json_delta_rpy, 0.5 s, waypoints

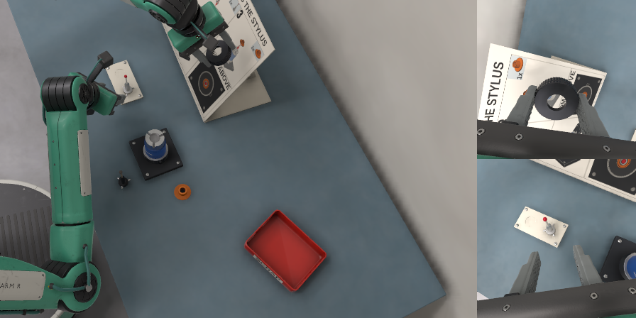R 487 134 118, 41 39 -82, 70 -72 0, 46. L 731 112 245, 49 -10 -86, -86 -20 -47, 54. Camera 483 -502 1232, 21 34 -92, 95 -28 11

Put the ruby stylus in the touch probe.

{"right": {"position": {"x": 4.1, "y": 21.0, "z": -9.0}, "rotation": {"roll": 0.3, "pitch": -0.3, "yaw": 0.7}}, "left": {"position": {"x": -0.5, "y": -0.1, "z": 1.0}, "grip": 0.42}}
